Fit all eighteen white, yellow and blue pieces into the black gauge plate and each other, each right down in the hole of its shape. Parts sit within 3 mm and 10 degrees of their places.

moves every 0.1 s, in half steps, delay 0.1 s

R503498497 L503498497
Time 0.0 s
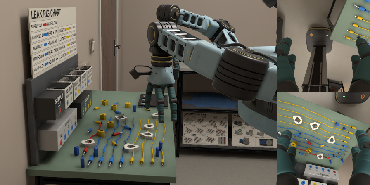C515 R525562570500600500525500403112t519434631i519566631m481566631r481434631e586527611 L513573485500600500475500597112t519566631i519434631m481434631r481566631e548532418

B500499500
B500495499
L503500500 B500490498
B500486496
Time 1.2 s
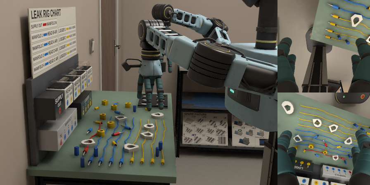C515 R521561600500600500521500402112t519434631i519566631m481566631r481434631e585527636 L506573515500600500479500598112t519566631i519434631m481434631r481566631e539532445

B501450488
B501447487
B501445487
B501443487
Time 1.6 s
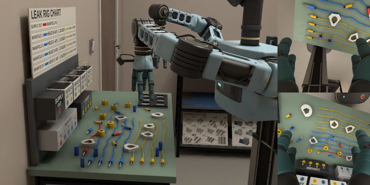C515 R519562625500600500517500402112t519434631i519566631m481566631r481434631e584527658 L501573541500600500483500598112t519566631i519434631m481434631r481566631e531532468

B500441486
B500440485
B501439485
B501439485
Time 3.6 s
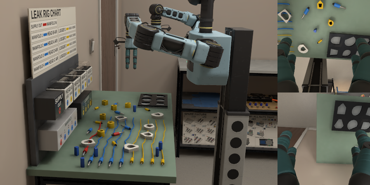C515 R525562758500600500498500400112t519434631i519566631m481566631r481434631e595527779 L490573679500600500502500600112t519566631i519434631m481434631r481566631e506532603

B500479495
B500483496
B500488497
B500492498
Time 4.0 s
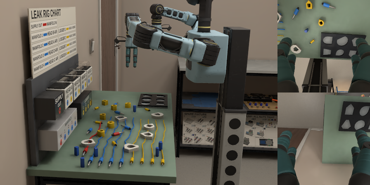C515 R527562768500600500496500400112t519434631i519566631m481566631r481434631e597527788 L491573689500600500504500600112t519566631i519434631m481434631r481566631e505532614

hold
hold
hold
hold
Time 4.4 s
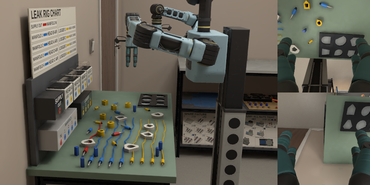C515 R527562769500600500496500400112t519434631i519566631m481566631r481434631e598527791 L491573690500600500504500600112t519566631i519434631m481434631r481566631e505532616

hold
hold
E507501
E528504
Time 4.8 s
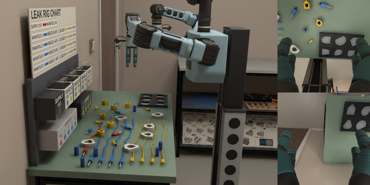C515 R527562769500600500496500400112t519434631i519566631m481566631r481434631e598527790 L491573691500600500504500600112t519566631i519434631m481434631r481566631e505532616

E558508
E591513
E619516
E637519
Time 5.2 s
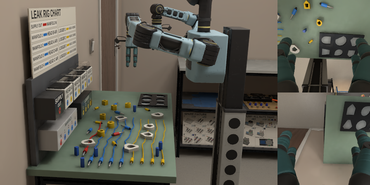C515 R527562769500600500496500400112t519434631i519566631m481566631r481434631e598527790 L491573690500600500504500600112t519566631i519434631m481434631r481566631e505532616

E645520
E640520
E624517
E597513
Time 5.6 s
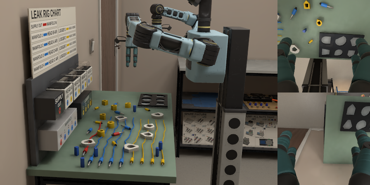C515 R527562769500600500496500400112t519434631i519566631m481566631r481434631e598527790 L491573690500600500504500600112t519566631i519434631m481434631r481566631e505532616

E562508
hold
hold
hold
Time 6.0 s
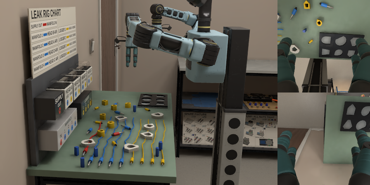C515 R527562769500600500496500400112t519434631i519566631m481566631r481434631e598527790 L491573690500600500504500600112t519566631i519434631m481434631r481566631e505532616

hold
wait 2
L510504465500494500500t500498500i500503500m500503500r500497500
L517510432500488500500t500488500i500512500m500512500r500488500
L526526388500476500500t500488500i500512500m500512500r500488500
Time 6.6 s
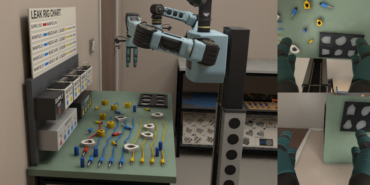C515 R527562769500600500496500400112t519434631i519566631m481566631r481434631e598527790 L491573689500600500503500600112t519566631i519435631m481435631r481565631e505532615

L532546359500464500500t500489500i500511500m500511500r500489500
L536566345500456500500t500489500i500511500m500511500r500489500
L538582344498452498500t500499500i500501500m500501500r500499500
L539594348498452498500t500494501i500509501m500509501r500491501
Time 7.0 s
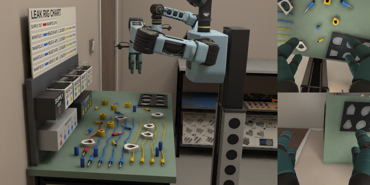C515 R527561769500600500496500400112t519434631i519566631m481566631r481434631e598527790 L496580669499600501486499599086t519550631i519449631m481449631r481551631e506536594

L539600352498452498500t500496500i500504500m500504500r500496500
L539602352498452498500t500497499i500503499m500503499r500497499
L537600349498450498500t500501499i500498499m500498499r500502499
L539596348498450498500t500495500i500509500m500509500r500491500
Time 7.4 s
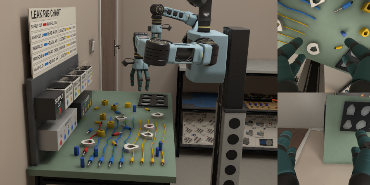C515 R527562769500600500496500400112t519434631i519566631m481566631r481434631e598527790 L501596645499600501459499591075t519545631i519454632m481454632r481546632e517544569

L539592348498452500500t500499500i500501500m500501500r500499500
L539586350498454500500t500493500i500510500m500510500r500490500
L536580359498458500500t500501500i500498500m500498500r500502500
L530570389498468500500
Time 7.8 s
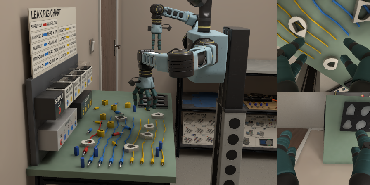C515 R527561769500600500496500400112t519434631i519566631m481566631r481434631e598527790 L507612620499600501435499576069t519543631i519458631m481458631r481542631e540551550

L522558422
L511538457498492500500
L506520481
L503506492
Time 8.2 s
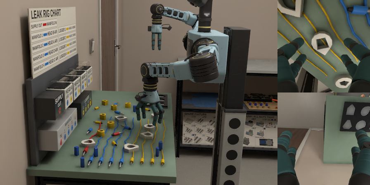C515 R527561769500600500496500400112t519434631i519566631m481566631r481434631e598527791 L511622605500600501425499567072t519544631i519456631m481456631r481544631e556552544

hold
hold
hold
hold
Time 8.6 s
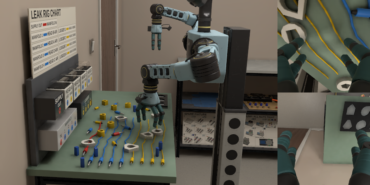C515 R527561769500600500496500400112t519434631i519566631m481566631r481434631e598527791 L512623604500600500425500566072t519544631i519456631m481456631r481544631e557552544

L485480490t500506500i500494500m500494500r500506500
L467464476
L436456452500502500500
L410460432500504500500
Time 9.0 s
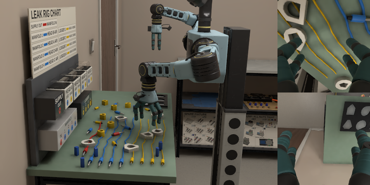C515 R527561769500600500496500400112t519434631i519566631m481566631r481434631e598527791 L508620601500600500425500566082t519549631i519451632m481451632r481549632e557551544

L387472417500506500500
L376482410500508500500
L373492405498508500500e446496515
L373496403498508502500e439496521
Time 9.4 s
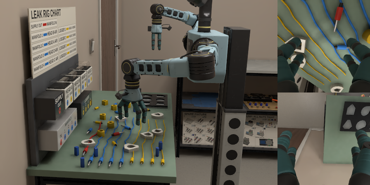C515 R527561769500600500496500400112t519434631i519566631m481566631r481434631e598527790 L490615588501600501428500569083t519550631i519450632m481450632r481550632e553551545

L371502403498506504500e430496527
L373506405498506504500
L380516412498506504500
L395528420498506504500
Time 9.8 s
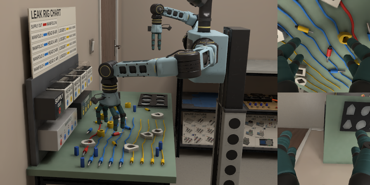C515 R527561769500600500496500400112t519434631i519566631m481566631r481434631e598527790 L468616571501600501430500572083t519550631i519450632m481450632r481550632e542550549

L421538440
L447540459
L472530478
hold
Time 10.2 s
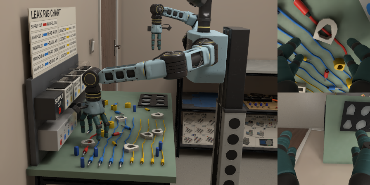C515 R527561769500600500496500400112t519434631i519566631m481566631r481434631e598527790 L455622562501600501432500573083t519550631i519450632m481450632r481550632e531553556

hold
hold
hold
L500502502t500495500i500505500m500505500r500495500
L499506504t500489500i500511500m500511500r500489500
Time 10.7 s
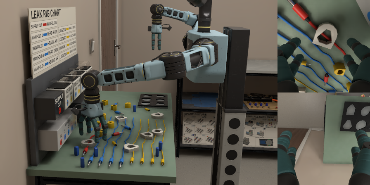C515 R527561769500600500496500400112t519434631i519566631m481566631r481434631e598527790 L454623561500600500432500573083t519550631i519450632m481450632r481550632e529553557

L499514504t500489500
L500522502t500499500i500502500m500502500r500498500
L500524500t500494499i500510499m500510499r500490499
L502522500t500498500i500503500m500503500r500497500
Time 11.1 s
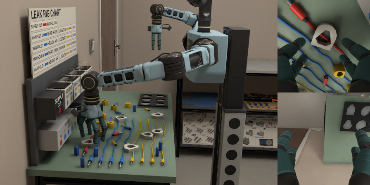C515 R527561769500600500496500400112t519434631i519566631m481566631r481434631e598527790 L454625562500600500432500573065t519540631i519459632m481459632r481541632e529554558

Lt500491499i500511499m500511499r500489499
Lt500500501i500499500m500499500r500501500
Lt500501500
L502500500t500503500
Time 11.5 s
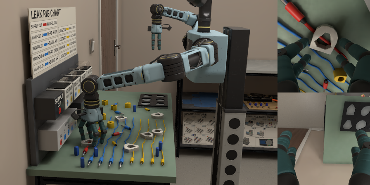C515 R527561769500600500496500400112t519434631i519566631m481566631r481434631e598527790 L454628562500600500432500573052t519534631i519466631m481466631r481534631e528555558

hold
hold
L502500500t500488500i500512500m500511500r500488500
L502502500t500496500i500506500m500506500r500494500
Lt500497500i500503500m500504500r500497500
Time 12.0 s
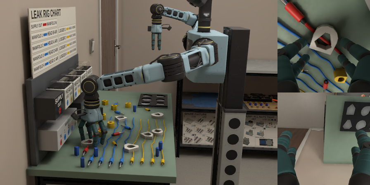C515 R527561769500600500496500400112t519434631i519566631m481566631r481434631e598527790 L454628562500600500432500573054t519535631i519465631m481465631r481535631e528555558

Lt500499500i500501500m500505500r500495500
Lt500495499i500508498m500507498r500493498
Lt500489498i500516496m500515496r500485496
Lt500485496i500523493m500520493r500479493
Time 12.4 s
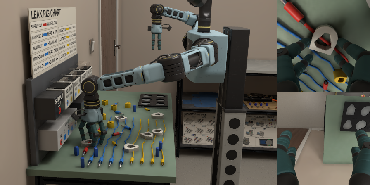C515 R527561769500600500496500400112t519434631i519566631m481566631r481434631e598527790 L454628562500600500432500573045t519531631i519469631m481472631r481528631e528556558

L502494502i500522494m500516495r500484495
L507470509t500484496i500524493m500512496r500488496
L514444520m500505499r500495499
L534428553r500498500
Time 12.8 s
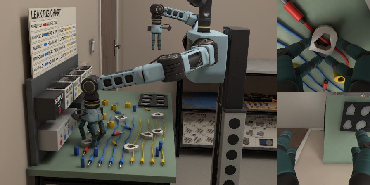C515 R527561769500600500496500400112t519434631i519566631m481566631r481434631e598527790 L454627562500600500432500573041t519528630i519471631m481491625r481509625e529555558

L557426588t500486497i500522494m500498501r500502501
L576442616t500488498i500519496m500496502r500504502
L588462632t500490499i500516497m500494503r500506503
L591480641t500491499i500515497m500494503r500506503
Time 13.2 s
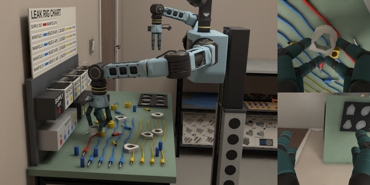C515 R527561769500600500496500400112t519434631i519566631m481566631r481434631e598527790 L461616574499600499432500573041t519528630i519471631m481491626r481509626e535551553

L593492645t500492498i500514497m500494502r500506502e500490498
L595498645t500493499i500511498m500494502r500506502e489492507
L597498645t500494499i500510498m500494501r500506501
L597500645t500493499i500511498m500497501r500503501
